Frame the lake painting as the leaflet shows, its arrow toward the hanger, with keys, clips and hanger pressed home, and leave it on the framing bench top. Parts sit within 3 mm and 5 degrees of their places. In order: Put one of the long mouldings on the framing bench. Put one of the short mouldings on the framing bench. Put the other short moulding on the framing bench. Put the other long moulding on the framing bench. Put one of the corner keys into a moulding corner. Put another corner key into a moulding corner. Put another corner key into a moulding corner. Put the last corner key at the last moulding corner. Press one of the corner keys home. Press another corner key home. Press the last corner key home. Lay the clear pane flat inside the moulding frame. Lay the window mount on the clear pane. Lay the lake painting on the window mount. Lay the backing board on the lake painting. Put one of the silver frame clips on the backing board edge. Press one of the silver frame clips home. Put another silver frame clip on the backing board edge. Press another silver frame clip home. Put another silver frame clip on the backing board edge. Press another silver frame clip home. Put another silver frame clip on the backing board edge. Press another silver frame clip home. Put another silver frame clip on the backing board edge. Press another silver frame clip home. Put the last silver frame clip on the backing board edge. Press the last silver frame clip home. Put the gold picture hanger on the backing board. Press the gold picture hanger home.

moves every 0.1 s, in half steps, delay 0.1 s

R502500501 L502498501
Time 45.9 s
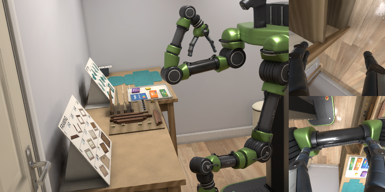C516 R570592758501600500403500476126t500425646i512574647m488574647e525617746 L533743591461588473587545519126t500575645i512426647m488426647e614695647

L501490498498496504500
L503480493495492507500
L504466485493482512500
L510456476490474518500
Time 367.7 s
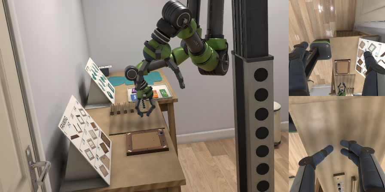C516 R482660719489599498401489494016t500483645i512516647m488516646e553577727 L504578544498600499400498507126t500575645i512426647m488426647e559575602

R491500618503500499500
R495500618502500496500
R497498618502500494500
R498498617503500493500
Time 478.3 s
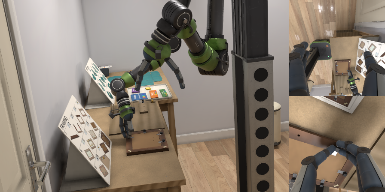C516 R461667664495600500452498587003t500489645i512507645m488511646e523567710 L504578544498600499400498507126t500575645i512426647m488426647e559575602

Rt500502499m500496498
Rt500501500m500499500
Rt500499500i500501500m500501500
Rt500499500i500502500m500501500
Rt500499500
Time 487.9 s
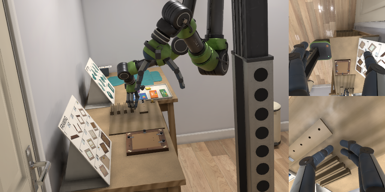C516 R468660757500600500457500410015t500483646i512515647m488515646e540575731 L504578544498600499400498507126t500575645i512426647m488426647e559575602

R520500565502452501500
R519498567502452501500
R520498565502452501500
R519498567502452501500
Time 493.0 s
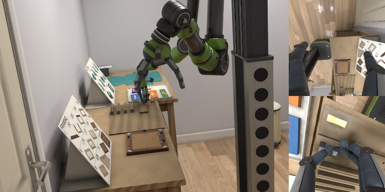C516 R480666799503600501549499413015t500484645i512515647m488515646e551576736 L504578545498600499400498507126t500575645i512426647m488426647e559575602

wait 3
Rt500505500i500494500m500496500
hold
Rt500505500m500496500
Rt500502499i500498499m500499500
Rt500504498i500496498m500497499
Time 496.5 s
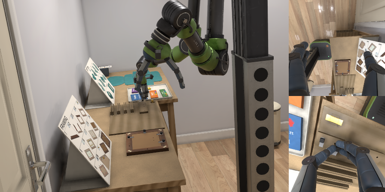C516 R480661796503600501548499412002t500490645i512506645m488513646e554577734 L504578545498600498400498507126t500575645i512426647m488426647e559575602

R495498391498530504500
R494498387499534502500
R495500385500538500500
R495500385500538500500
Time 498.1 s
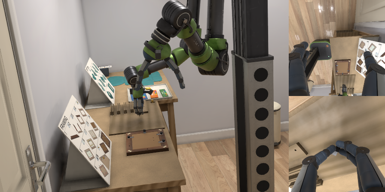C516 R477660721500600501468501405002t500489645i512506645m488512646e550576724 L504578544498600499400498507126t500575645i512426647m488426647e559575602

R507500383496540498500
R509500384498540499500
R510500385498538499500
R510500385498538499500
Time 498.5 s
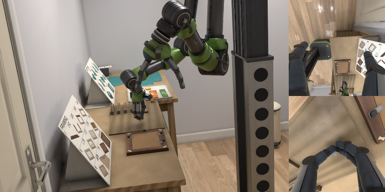C516 R477660702500600501448501415002t500490645i512505645m488512646e542575719 L504578544498600499400498507126t500575645i512426647m488426647e559575602

R510498385496538498500
R511498383496540498500
R513498384496538498500
R515498384496538498500
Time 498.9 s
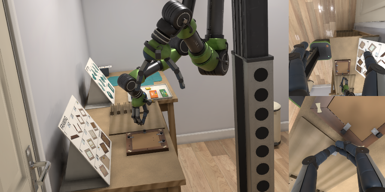C516 R479660686500600501433501426002t500490645i512505645m488512646e537572713 L504578544498600499400498507126t500575645i512426647m488426647e559575602

R515498384496538498500
R515498389496538498500
R513500399494534498500
R513502414492528499500
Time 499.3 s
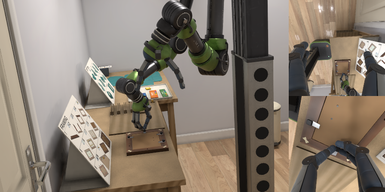C516 R481661667500600501419501442002t500490645i512505645m488512646e529568703 L504578544498600499400498507126t500575645i512426647m488426647e559575602

R510502432490520498500
R508502451492514499500
R506500472
hold
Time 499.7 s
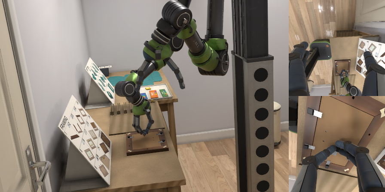C516 R482661654501600497412500453001t500490645i512505645m488512646e525563696 L504578544498600499400498507126t500575645i512426647m488426647e559575602

hold
R501498503497500501500
R501498503
hold
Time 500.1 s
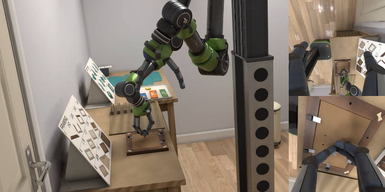C516 R482661652501600496411499454001t500490645i512505645m488512646e524563695 L504578544498600499400498507126t500575645i512426647m488426647e559575602

hold
B500504500
B499514500
B499527500
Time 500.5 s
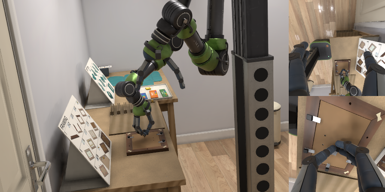C516 R482661652501600495411499454001t500490645i512505645m488512646e524563695 L504578544498600499400498507126t500575645i512426647m488426647e559575601

B498539500
B498546500
B498546500
B499539500
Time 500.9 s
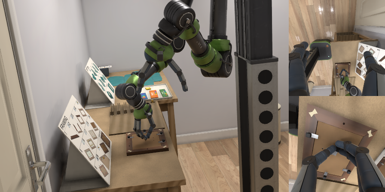C516 R484661635501600495411499454001t500490645i512505645m488512646e526563676 L506578527498600498400498507126t500575645i512426647m488426647e561575582

B499527500
R501498513498500499500
hold
hold
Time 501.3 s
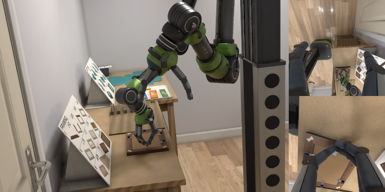C516 R485661624501600496411499454001t500490645i512505645m488512646e527563669 L507578516498600499400498507126t500575645i512426647m488426647e562575575

R502498505
hold
hold
hold
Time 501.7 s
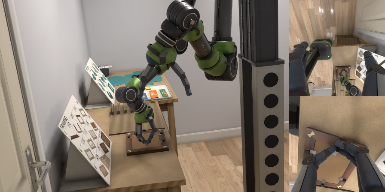C516 R485661628501600495411499454001t500490645i512505645m488512646e527563670 L507577520498600498400498507126t500575645i512426647m488426647e562575576

hold
hold
hold
hold
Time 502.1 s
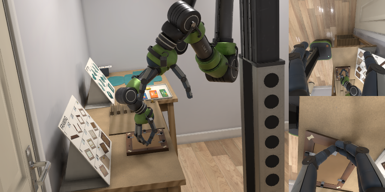C516 R485661626501600496411499454001t500490645i512505645m488512646e527563669 L507578518498600499400498507126t500575645i512426647m488426647e562575576

hold
hold
R503500499
R502502501
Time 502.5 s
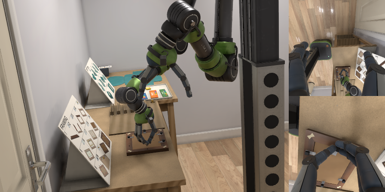C516 R485661626501600495411499454001t500490645i512505645m488512646e527563669 L507578519498600499400498507126t500575645i512426647m488426647e562575576

R501504503
R501504503
R503506503
R504506502
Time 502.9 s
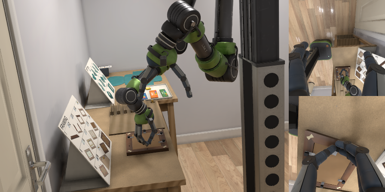C516 R485662626501600495411499454001t500490645i512505645m488512646e526562669 L507578518498600499400498507126t500575645i512426647m488426647e562575576

R502506501
R502506501
R502506501
R502506501
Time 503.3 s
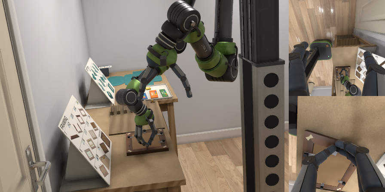C516 R485663626501600495411499454001t500490645i512505645m488512646e525561668 L507578518498600499400498507126t500575645i512426647m488426647e562575576

hold
hold
hold
hold
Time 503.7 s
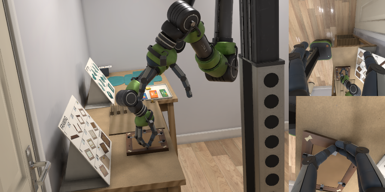C516 R485664626501600495411499454001t500490645i512505645m488512646e524560667 L507578518498600499400498507126t500575645i512426647m488426647e562575576

hold
hold
hold
hold
hold
R502498505
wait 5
R501498503
hold
hold
R501500503
hold
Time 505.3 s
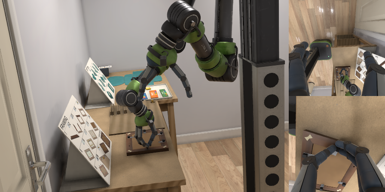C516 R485664626501600495411499454001t500490645i512505645m488512646e525561668 L507578518498600499400498507126t500575645i512426647m488426647e562575576

hold
R501500503
hold
R503502503
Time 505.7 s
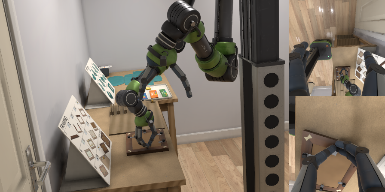C516 R485665626501600495411499454001t500490645i512505645m488512646e524560667 L507578518498600499400498507126t500575645i512426647m488426647e562575576

hold
hold
R502500501
R502502501
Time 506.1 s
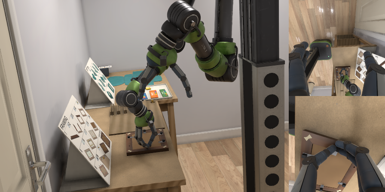C516 R485665626501600495411499454001t500490645i512505645m488512646e524560667 L507578518498600499400498507126t500575645i512426647m488426647e562575576

hold
R501498503
hold
R503498503
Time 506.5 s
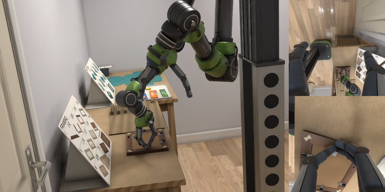C516 R485665626501600495411499454001t500490645i512505645m488512646e523560667 L507578518498600499400498507126t500575645i512426647m488426647e562575576

hold
hold
hold
hold
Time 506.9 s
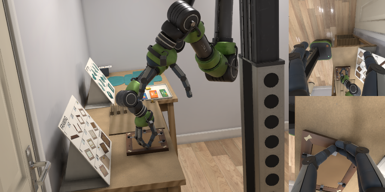C516 R485665626501600495411499454001t500490645i512505645m488512646e524560667 L507578518498600499400498507126t500575645i512426647m488426647e562575576

hold
hold
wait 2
R504498502
hold
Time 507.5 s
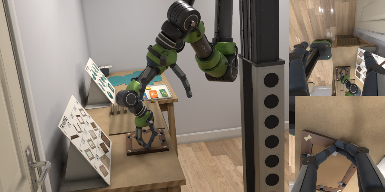C516 R485665626501600495411499454001t500490645i512505645m488512646e524560667 L507578518498600499400498507126t500575645i512426647m488426647e562575576

hold
R503500503
hold
R503500503
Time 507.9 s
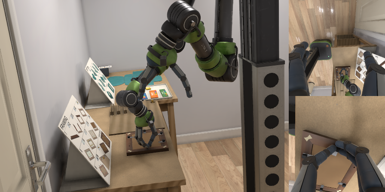C516 R485665626501600495411499454001t500490645i512505645m488512646e524560667 L507578518498600499400498507126t500575645i512426647m488426647e562575576

hold
R503502503
hold
R501498503
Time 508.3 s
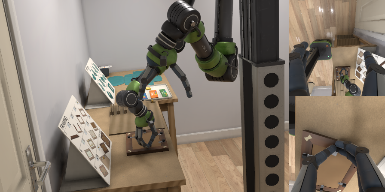C516 R485665626501600495411499454001t500490645i512505645m488512646e524560667 L507578518498600499400498507126t500575645i512426647m488426647e562575576

hold
hold
hold
R504498502
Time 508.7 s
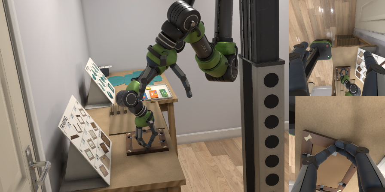C516 R485665626501600495411499454001t500490645i512505645m488512646e524560667 L507578518498600499400498507126t500575645i512426647m488426647e562575576

hold
hold
R503498503
hold
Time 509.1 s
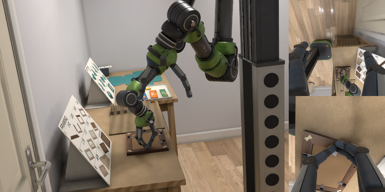C516 R485665626501600495411499454001t500490645i512505645m488512646e524560667 L507578518498600499400498507126t500575645i512426647m488426647e562575576

R503496503
hold
R504496502
R503496499
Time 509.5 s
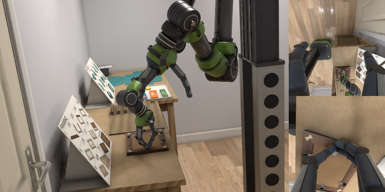C516 R485665626501600495411499454001t500490645i512505645m488512646e525561668 L507578518498600499400498507126t500575645i512426647m488426647e562575576

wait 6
R501498503
hold
R499500502
hold
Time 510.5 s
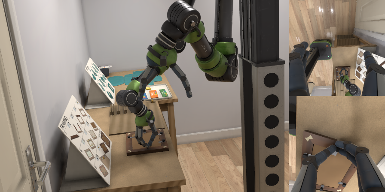C516 R485664626501600495411499454001t500490645i512505645m488512646e525561667 L507578518498600499400498507126t500575645i512426647m488426647e562575576

R501500503
hold
R501500503
hold
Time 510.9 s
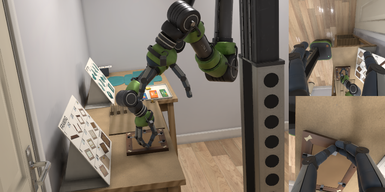C516 R485665626501600495411499454001t500490645i512505645m488512646e524560667 L507578518498600499400498507126t500575645i512426647m488426647e562575576

R501502503
hold
hold
R501500503
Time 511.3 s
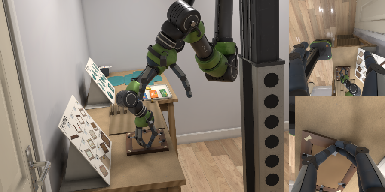C516 R485665626501600495411499454001t500490645i512505645m488512646e523560667 L507578518498600499400498507126t500575645i512426647m488426647e562575576

hold
R504502502
R504502502
R504502502
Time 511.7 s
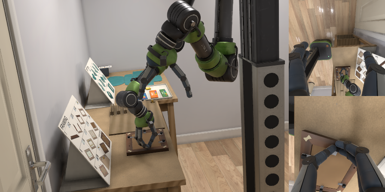C516 R485666626501600495411499454001t500490645i512505645m488512646e523559666 L507578518498600499400498507126t500575645i512426647m488426647e562575576

R501502503
R503502503
R501502503
R501502503
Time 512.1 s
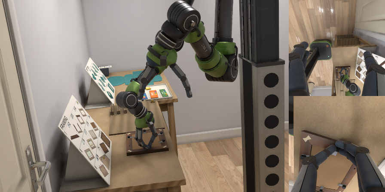C516 R485666626501600495411499454001t500490645i512505645m488512646e522559666 L507578518498600499400498507126t500575645i512426647m488426647e562575576

R501502503
hold
hold
hold
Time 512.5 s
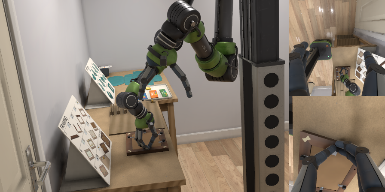C516 R485667626501600495411499454001t500490645i512505645m488512646e521558665 L507578518498600499400498507126t500575645i512426647m488426647e562575576

hold
Rt500501500m500496499
Rt500501500m500499500
Rt500499500i500502500m500501500
Rt500498500i500503500m500502500
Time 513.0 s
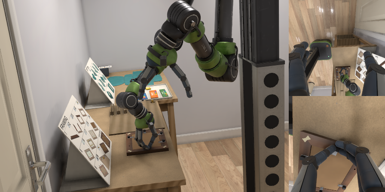C516 R485667626501600495411499454002t500489645i512505645m488512646e521558665 L507578518498600499400498507126t500575645i512426647m488426647e562575576

hold
hold
Rm500499500
hold
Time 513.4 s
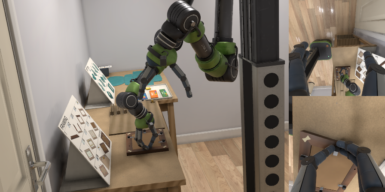C516 R485667626501600495411499454006t500487645i512508645m488514646e521558665 L507578518498600499400498507126t500575645i512426647m488426647e562575576

hold
hold
Rt500498499i500502500m500501500
hold
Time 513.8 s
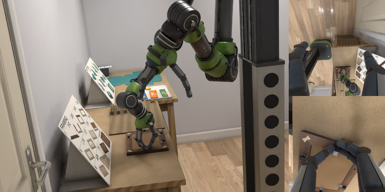C516 R485667626501600495411499454006t500487645i512508645m488513647e521558665 L507578518498600499400498507126t500575645i512426647m488426647e562575576

hold
Rt500499501i500504501m500501500
Rt500499501i500505501m500501500
Rt500499501m500501500
Ri500503501m500501500
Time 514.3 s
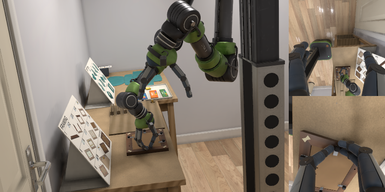C516 R485667626501600495411499454011t500485645i512512646m488514647e521558665 L507578518498600499400498507126t500575645i512426647m488426647e562575576

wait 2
R504494502
R504492502
R504486502
R502484501
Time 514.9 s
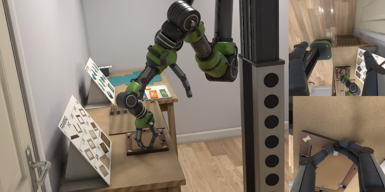C516 R485666626501600495411499454014t500484646i512515647m488515647e522558665 L507578518498600499400498507126t500575645i512426647m488426647e562575576

R501482503
R499482502
R495484502
R491490501
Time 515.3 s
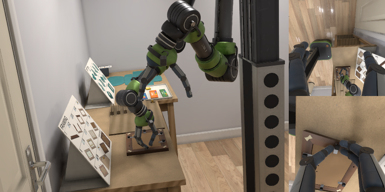C516 R485664626501600495411499454014t500484646i512515647m488515647e525561667 L507578518498600499400498507126t500575645i512426647m488426647e562575576

R485494500
R483498499
R486498498
R487500499
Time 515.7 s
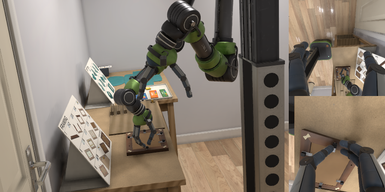C516 R483663626501600495411499454014t500484646i512515647m488515647e522559666 L507578518498600499400498507126t500575645i512426647m488426647e562575576

hold
R496500500499500502500
R499500502
hold
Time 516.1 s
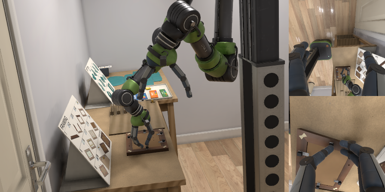C516 R481663625501600495411499454014t500484646i512515647m488515647e519556664 L507578518498600499400498507126t500575645i512426647m488426647e562575576

hold
hold
R501496503500498500500
R503492503500496500500
R504490502502490501500
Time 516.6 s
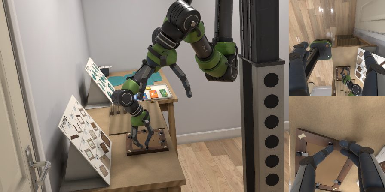C516 R480663625501600495411498454014t500484646i512515647m488515647e519556664 L507578518498600499400498507126t500575645i512426647m488426647e562575576

R506490501502484501500
R505492498502474501500
R505494498500464500500
R505494498502458501500
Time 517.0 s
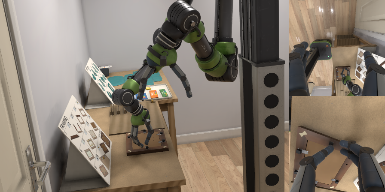C516 R481662625501600496416499445014t500484646i512515647m488515647e520556663 L507578518498600499400498507126t500575645i512426647m488426647e562575576

R506496496501454503500
R508496497501452503500
R510498498501452503500
R510498498502452501500
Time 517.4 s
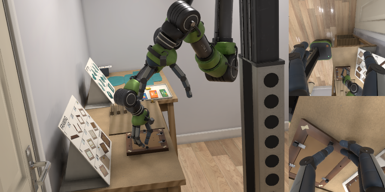C516 R481662624501600497431498428014t500484646i512515647m488515647e521556661 L507578518498600499400498507126t500575645i512426647m488426647e562575576

R510498498502452501500
R507498499502452501500
R507498499501450503500
R509498499501452503500
